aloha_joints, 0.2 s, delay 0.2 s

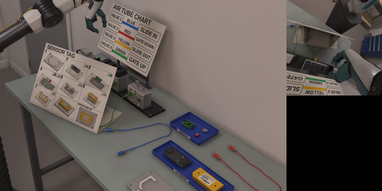R joints -34 131 31 -29 108 16, 441 -581 1195, 30 -30 -90, -49 76 -42, 27, tips 15 26 124, 23 68 126, 6 68 125, -10 40 66, -21 39 60. Torso joints 305. Base. Camera -1128 -983 1858, 83 10 -54, 14 -99 4
[-0.593, 2.292, 0.535, -0.503, 1.883, 0.272, 0.29, 0.015, 0.026, 0.124, 0.023, 0.068, 0.126, 0.006, 0.068, 0.125, -0.010, 0.040, 0.066, -0.021, 0.039, 0.060, 0.305, 0.000, 0.000, 0.000]

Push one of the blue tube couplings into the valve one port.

[-0.593, 2.294, 0.538, -0.500, 1.881, 0.275, 0.29, 0.015, 0.025, 0.124, 0.024, 0.069, 0.125, 0.006, 0.068, 0.125, -0.010, 0.040, 0.066, -0.021, 0.039, 0.060, 0.305, -0.047, -0.014, -0.196]
